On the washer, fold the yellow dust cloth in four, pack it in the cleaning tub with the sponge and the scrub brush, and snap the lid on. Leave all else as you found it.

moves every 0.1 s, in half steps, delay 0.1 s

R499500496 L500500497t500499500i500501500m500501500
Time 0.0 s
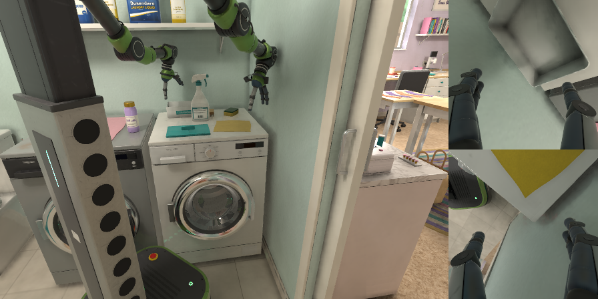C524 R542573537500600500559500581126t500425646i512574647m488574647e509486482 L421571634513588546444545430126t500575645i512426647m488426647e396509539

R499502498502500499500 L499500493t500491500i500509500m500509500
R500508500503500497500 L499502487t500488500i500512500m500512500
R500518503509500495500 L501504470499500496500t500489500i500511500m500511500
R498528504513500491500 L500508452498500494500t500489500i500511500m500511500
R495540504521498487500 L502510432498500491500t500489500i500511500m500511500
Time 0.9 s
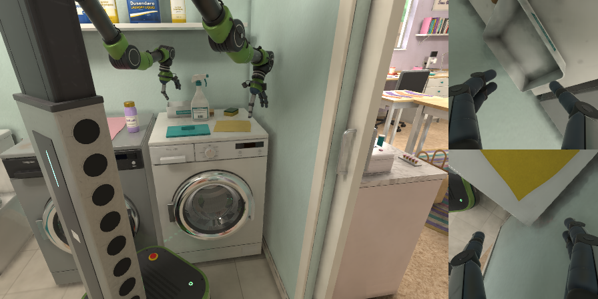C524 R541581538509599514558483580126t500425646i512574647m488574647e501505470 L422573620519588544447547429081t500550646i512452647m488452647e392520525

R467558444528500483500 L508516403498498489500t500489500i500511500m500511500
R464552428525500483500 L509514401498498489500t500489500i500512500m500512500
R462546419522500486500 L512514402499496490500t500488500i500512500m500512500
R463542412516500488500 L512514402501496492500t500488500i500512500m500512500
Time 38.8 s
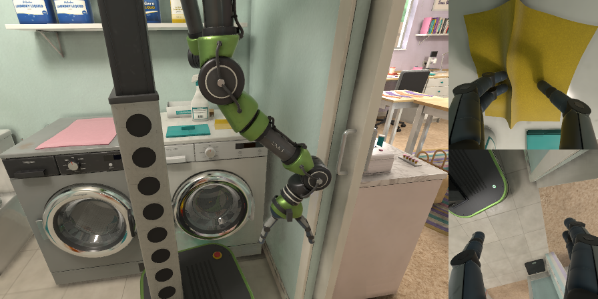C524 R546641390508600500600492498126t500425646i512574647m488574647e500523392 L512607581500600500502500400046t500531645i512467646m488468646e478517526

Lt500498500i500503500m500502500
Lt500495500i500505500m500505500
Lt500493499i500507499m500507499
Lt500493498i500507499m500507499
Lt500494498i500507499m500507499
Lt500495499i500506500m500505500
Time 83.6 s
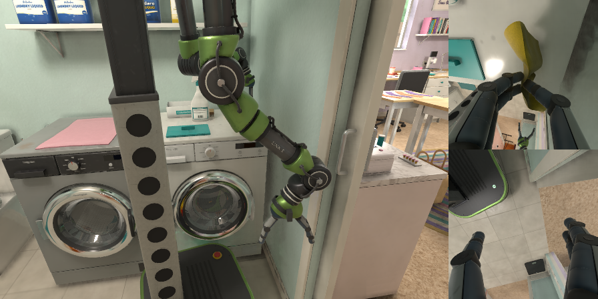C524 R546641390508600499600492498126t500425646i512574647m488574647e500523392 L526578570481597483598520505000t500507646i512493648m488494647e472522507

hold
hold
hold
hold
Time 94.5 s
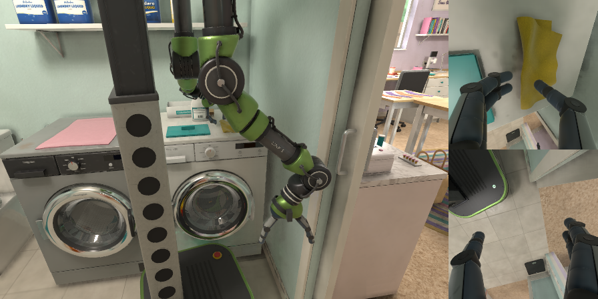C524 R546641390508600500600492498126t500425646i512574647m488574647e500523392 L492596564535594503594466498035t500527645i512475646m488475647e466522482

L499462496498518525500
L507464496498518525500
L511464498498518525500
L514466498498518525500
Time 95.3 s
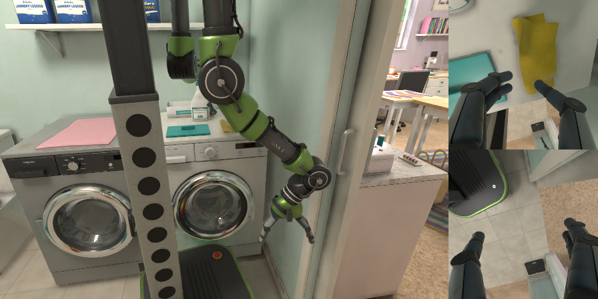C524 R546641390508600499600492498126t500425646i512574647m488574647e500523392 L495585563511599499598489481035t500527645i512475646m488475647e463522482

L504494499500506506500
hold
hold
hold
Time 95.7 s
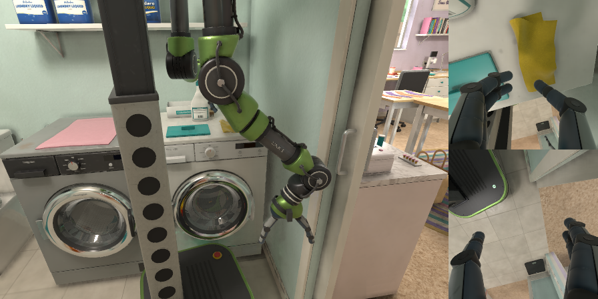C524 R546641390508600500600492498126t500425646i512574647m488574647e500523392 L495584563509600498597491479035t500527645i512475646m488475647e463522482

L500504500500504500500t500504500i500496500m500495500
L503504500501508502500t500507500i500493500m500493500
L507506502501516504500t500506500i500494500
L510506502502524506500
L514508504501534507500
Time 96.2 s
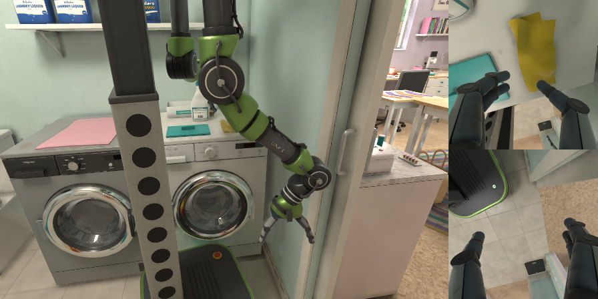C524 R546641390508600500600492498126t500425646i512574647m488574647e500523392 L496584563507600498596492474047t500532645i512469647m488469647e463522484

L518510505502540509500
L520510504502544509500
L520510504505546509500
L521510503505546509500
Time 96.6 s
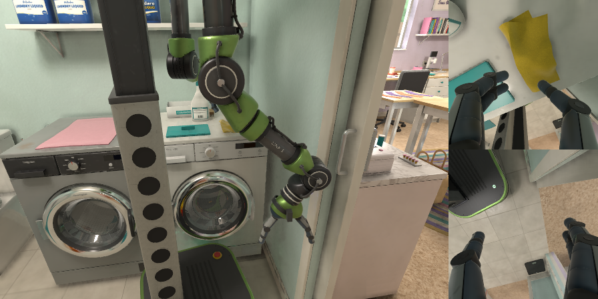C524 R546641390508600500600492498126t500425646i512574647m488574647e500523392 L499585564503600499589497454048t500533645i512468647m488468647e463523489

L518510503505546509500
L518510503507546508500
L517514501505548506500
L515516502505548506500
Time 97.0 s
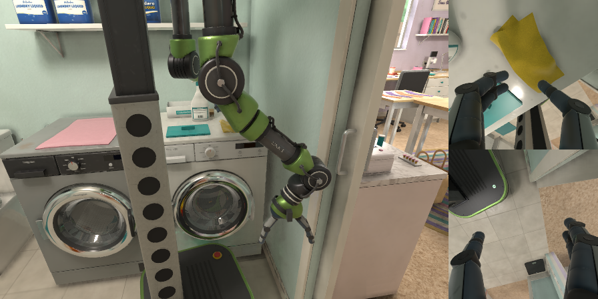C524 R546641390508600500600492498126t500425646i512574647m488574647e500523392 L502586564498600502575503434048t500533645i512468647m488468647e464523493

L515520502504548505500
L514522501504546505500
L513524502505546503500
L510526502504546502500
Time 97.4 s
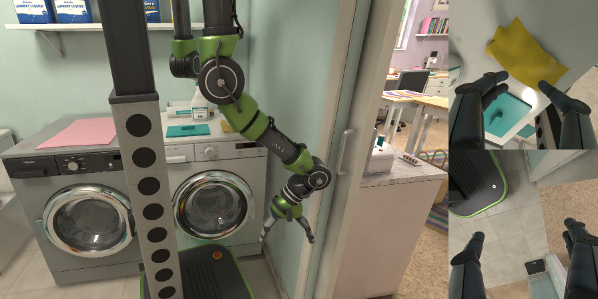C524 R546641390508600499600492498126t500425646i512574647m488574647e500523392 L504589565496600505556507417048t500533645i512468647m488468647e465523497

L510528502504548502500
L510530502503548500500
L510534502501546502500
L507544502496540498500
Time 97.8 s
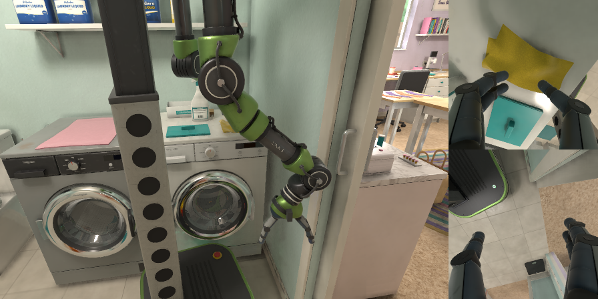C524 R546641390508600500600492498126t500425646i512574647m488574647e500523392 L506592565497600509533509406048t500533645i512468647m488468647e466523500

L504552502492534499500
L501548502490524498500
L500540500492516499500
hold
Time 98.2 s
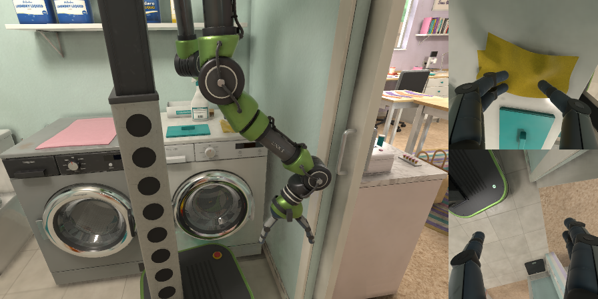C524 R546641390508600500600492498126t500425646i512574647m488574647e500523392 L507599566499600505516505401048t500533645i512468647m488468647e469522505

hold
hold
hold
hold
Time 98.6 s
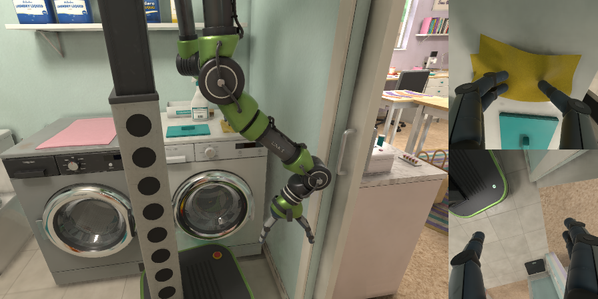C524 R546641390508600500600492498126t500425646i512574647m488574647e500523392 L507601565499600504513504401048t500533645i512468647m488468647e469522506

L498506501499500498500
L498510501
L497514500496500498500
L497516500
L494518500496500498500
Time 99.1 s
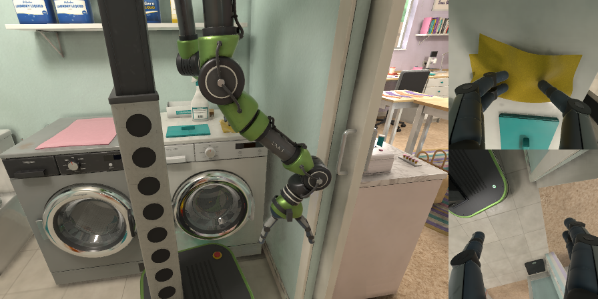C524 R546641390508600499600492498126t500425646i512574647m488574647e500523392 L506602566500600502513502401048t500533645i512468647m488468647e469522507

L492516499
L487514498497500500500
L485514498
L486512499
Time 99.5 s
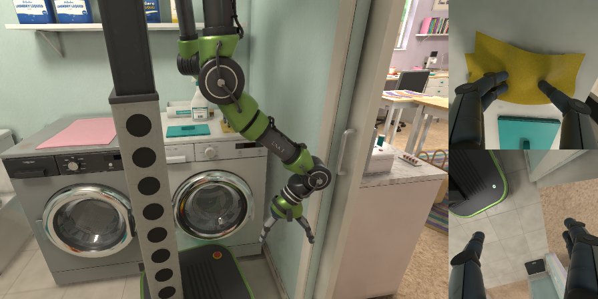C524 R546641390508600499600492498126t500425646i512574647m488574647e500523392 L505604565500600501513501401048t500533645i512468647m488468647e470522508

L489510499
hold
hold
L497504500
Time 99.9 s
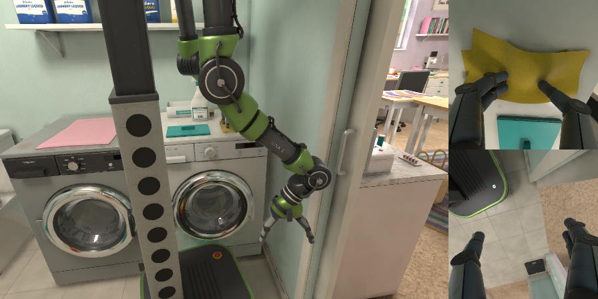C524 R546641390508600499600492498126t500425646i512574647m488574647e500523392 L504605565500600500513500401048t500533645i512468647m488468647e469522508

hold
hold
hold
L499508498
L499510498499500498500
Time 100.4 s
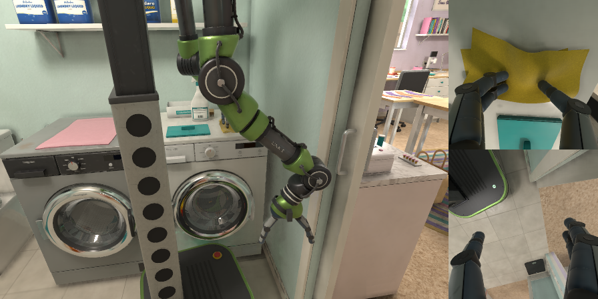C524 R546641390508600499600492498126t500425646i512574647m488574647e500523392 L504605565500600500513500401048t500533645i512468647m488468647e469522508

L499512498
L499512498
hold
L499508498
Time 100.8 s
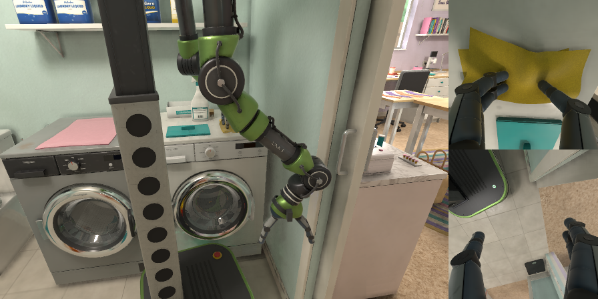C524 R546641390508600500600492498126t500425646i512574647m488574647e500523392 L504606565501600500513500401048t500533645i512468646m488468646e469522508

L499508498
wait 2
L499508498498500501500t500496500i500504500m500504500
Lt500495500i500505500m500505500
hold
Lt500495500i500505500m500505500
Lt500495500m500505500
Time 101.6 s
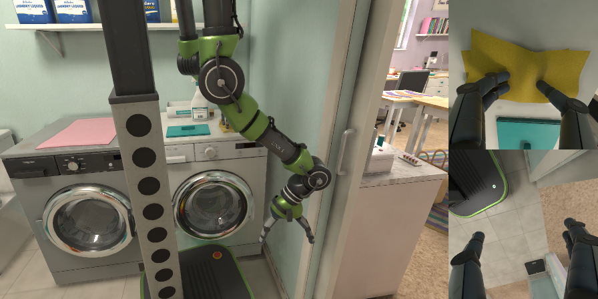C524 R546641390508600500600492498126t500425646i512574647m488574647e500523392 L503606566500600500514500401041t500529645i512471646m488472646e470522508

Lt500495500i500504500
Lt500495500i500504500m500504500
Lt500495500i500504500m500504500
Lt500495500i500504500m500504500
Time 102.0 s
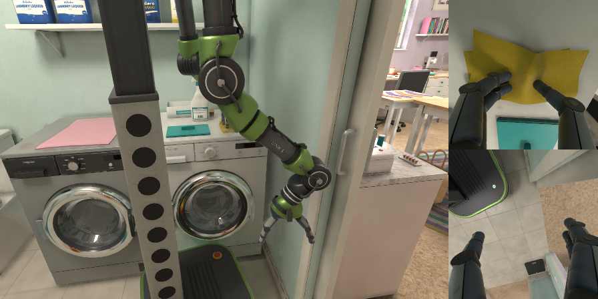C524 R546641390508600500600492498126t500425646i512574647m488574647e500523392 L503606566500600500514500401031t500523645i512475646m488475646e470522508

Lt500495500i500504500m500504500
Lt500495500i500504500m500504500
Lt500495500m500504500
Lt500495500i500504500m500504500
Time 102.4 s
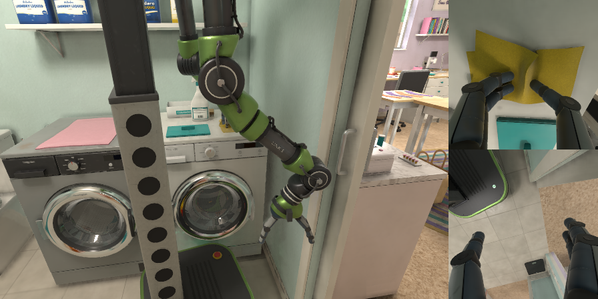C524 R546641390508600500600492498126t500425646i512574647m488574647e500523392 L503606566500600500514500401023t500518646i512478646m488479646e470522508

Lt500495500m500504500
Lt500495500i500504500m500505500
Lt500494499i500504500
Lt500499499i500504500m500505500
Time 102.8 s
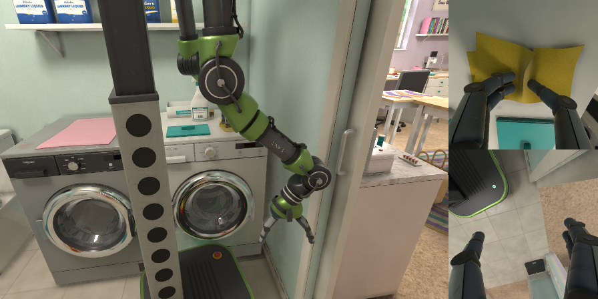C524 R546641390508600500600492498126t500425646i512574647m488574647e500523392 L503606565500600500513500401017t500514646i512480646m488481647e470522508

Li500504500m500505500
Li500504500m500505500
Li500504500m500505500
Li500504500m500505500
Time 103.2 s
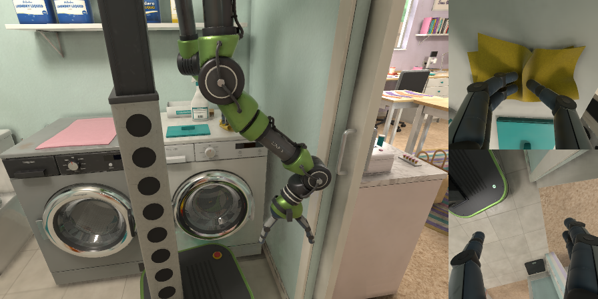C524 R546641390508600500600492498126t500425646i512574647m488574647e500523392 L503606566500600500514500401012t500514645i512484646m488485647e470522508

Lt500501500i500504500m500505500
Li500504500m500505500
Li500504500m500505500
Li500504500m500505500
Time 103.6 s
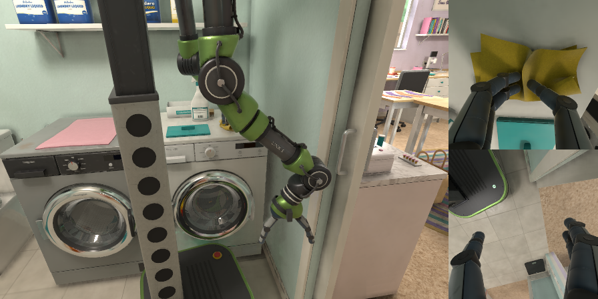C524 R546641390508600500600492498126t500425646i512574647m488574647e500523392 L503606566500600500513500401009t500515645i512488646m488490647e470522508

Li500504500m500505500
Li500504500m500505500
Li500504500m500506500
Li500505500m500506499
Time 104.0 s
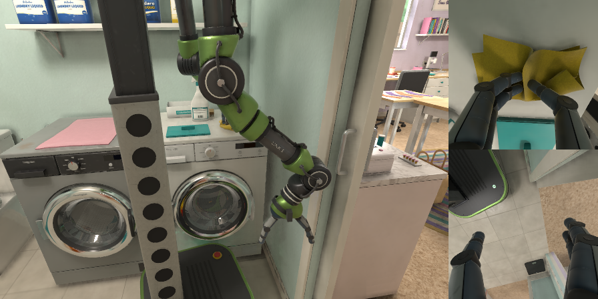C524 R546641390508600500600492498126t500425646i512574647m488574647e500523392 L503606566500600500513500401006t500516645i512492646m488494647e470522508

Lt500500501i500505500m500501499
Li500505500
Li500505500m500499500
Lt500497499i500502499m500503499
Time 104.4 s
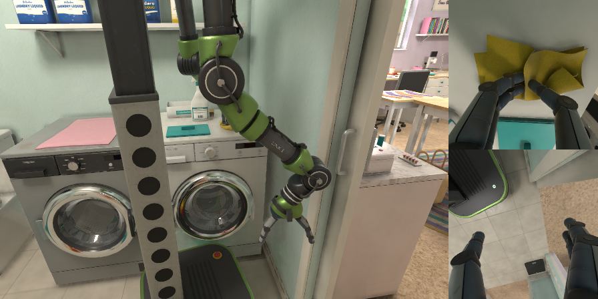C524 R546641390508600500600492498126t500425646i512574647m488574647e500523392 L504606566500600500513500401004t500516646i512496647m488495646e470522508

Lt500493497i500504498m500506498
Lt500490496i500506497m500509497
Li500506497
hold
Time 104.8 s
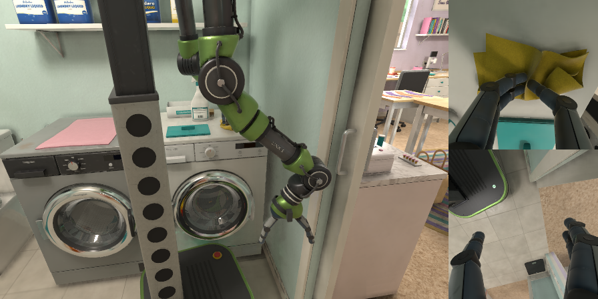C524 R546641390508600500600492498126t500425646i512574647m488574647e500523392 L503606565500600499513499401000t500514645i512498645m488498646e470522508

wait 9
L500504500
L500500500
L500492500
L499484498503500500500
L499476498506500500500
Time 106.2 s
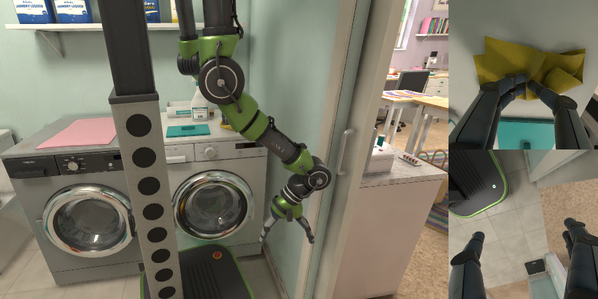C524 R546641390508600499600492498126t500425646i512574647m488574647e500523392 L504605565500600499513499401000t500514645i512498646m488499646e469522508

L499472496508500501500
L500470497511498501500
L500468497513498502500
L499468496515498502500
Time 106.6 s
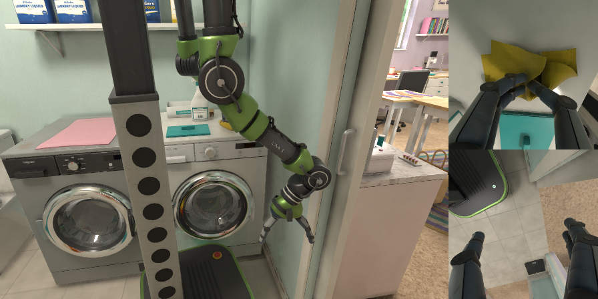C524 R546641390508600499600492498126t500425646i512574647m488574647e500523392 L504601565500600504514504401000t500514645i512498646m488499646e468523504

L499468496515498502500
L500468494515498502500
L500466494514496501500
L500466494513496502500
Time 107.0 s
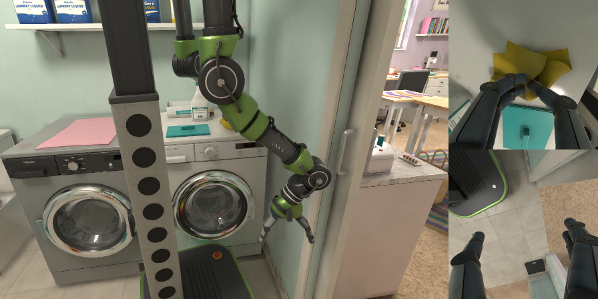C524 R546641390508600499600492498126t500425646i512574647m488574647e500523392 L504595565498599512515512402000t500514645i512498646m488499646e465523498

L502466496513496502500
L502468496513496502500
L500468497511494501500
L500470497510494502500
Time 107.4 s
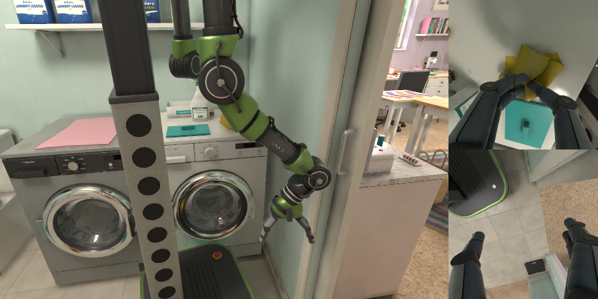C524 R546641390508600499600492498126t500425646i512574647m488574647e500523392 L504589564497598519517520404000t500514645i512498646m488499646e464523494

L502474496508494501500
L502480496507496502500
L502486499
hold
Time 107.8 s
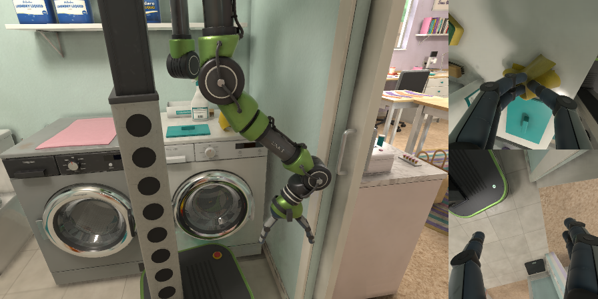C524 R546641390508600499600492498126t500425646i512574647m488574647e500523392 L504585564495597523520524405000t500514645i512498646m488499646e462523492

hold
hold
hold
hold
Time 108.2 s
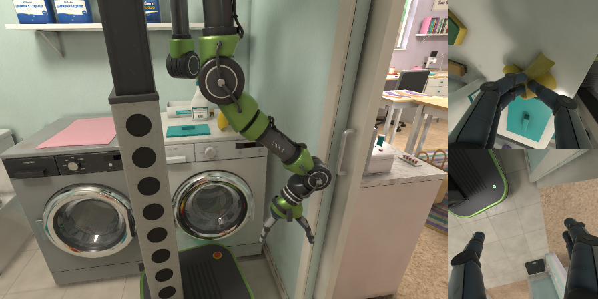C524 R546641390508600499600492498126t500425646i512574647m488574647e500523392 L504584564495597523520524405000t500514645i512498646m488499646e462523492

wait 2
L500504500500500497500
L503504500502500496500
L508504501502502490500
L514504501502502487500
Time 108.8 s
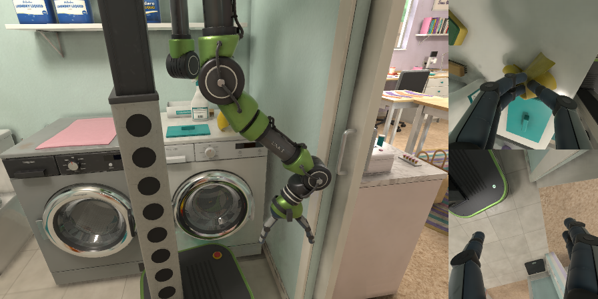C524 R546641390508600499600492498126t500425646i512574647m488574647e500523392 L505584564496597524520524405000t500514645i512498646m488499646e462523492

L520504501503504482500
L523504502503504479500
L527504503503504476500
L527504503502504475500
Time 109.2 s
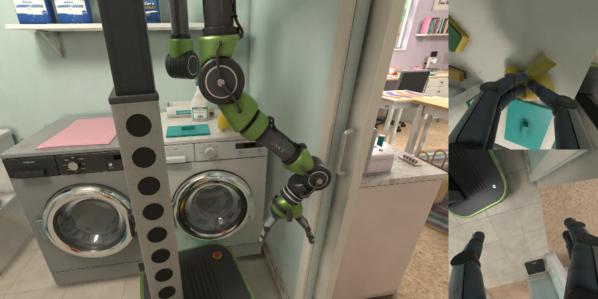C524 R546641390508600500600492498126t500425646i512574647m488574647e500523392 L508584565506597525521523405000t500514645i512498646m488499646e462523491

L527504503502504475500
L527502503502504475500
L525502502502504475500
L524500503503504476500
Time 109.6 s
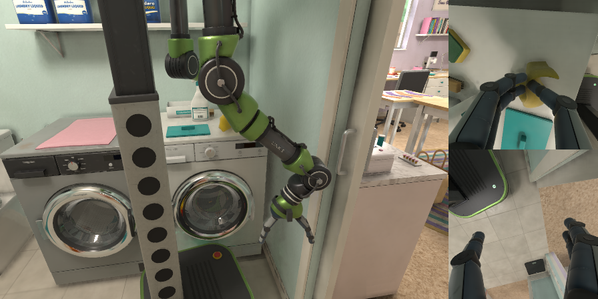C524 R546641390508600500600492498126t500425646i512574647m488574647e500523392 L513584565521594526522521405000t500514645i512498646m488499646e461523490

L521498503503502476500
L520496501503502476500
L518496500502502475500
L516494500502502475500
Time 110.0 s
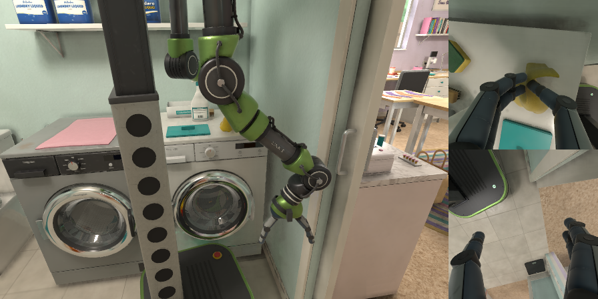C524 R546641390508600500600492498126t500425646i512574647m488574647e500523392 L516583565531591527523520405000t500514645i512498646m488499646e461523488

L516492500503502473500
L516492500505500475500
L516492500503500476500
L514490501503500476500
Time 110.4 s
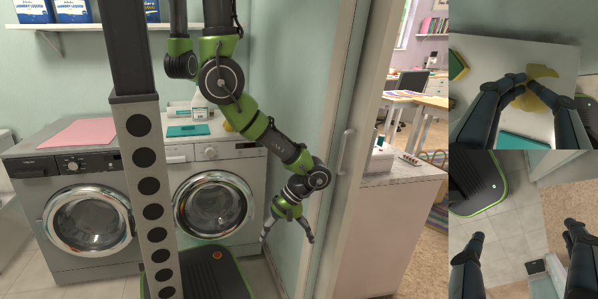C524 R546641390508600500600492498126t500425646i512574647m488574647e500523392 L519581566544586528525518405000t500514645i512498646m488499646e461522486

L514488501502500475500
L510484499502498475500
L507478499502496475500
L504472499503496476500
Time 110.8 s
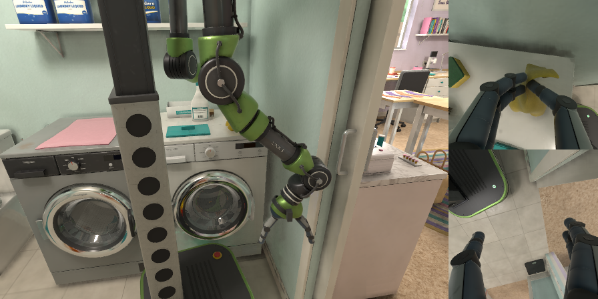C524 R546641390508600499600492498126t500425646i512574647m488574647e500523392 L522578566554579529527516405000t500514645i512498646m488499646e461522484

L503468500502494477500
L500464500502494477500
L499462498502492477500
L497460497502492477500
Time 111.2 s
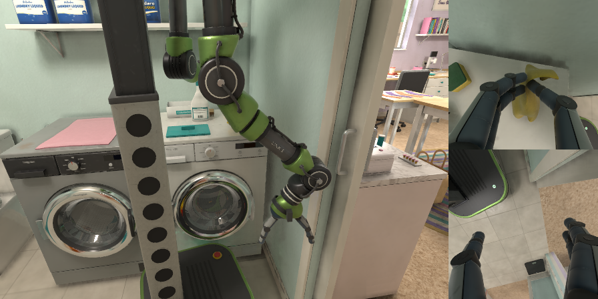C524 R546641390508600500600492498126t500425646i512574647m488574647e500523392 L522573566563572531532513406000t500514645i512498646m488499646e461522481

L497462497503492479500
L497466497501492480500
L499474498502494485500
L499484498501496489500
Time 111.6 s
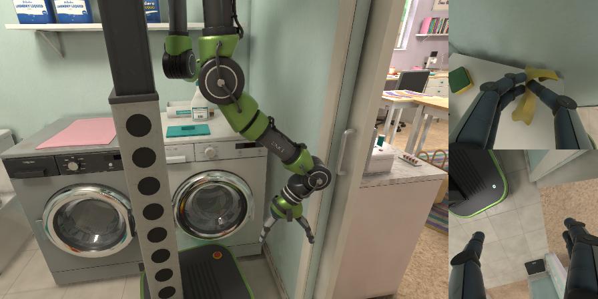C524 R546641390508600500600492498126t500425646i512574647m488574647e500523392 L522566565569564534537510408000t500514645i512498646m488499646e461521478

L500492500
hold
hold
hold
